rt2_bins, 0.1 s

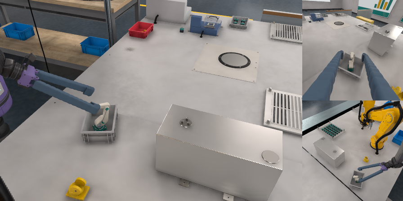R 677 71 192, 58 52 -63, 66 -75 0, 109. Camera 1256 -675 912, -28 73 -63, 93 37 0

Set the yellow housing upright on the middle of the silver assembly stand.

0 124 123 138 128 128 128 107
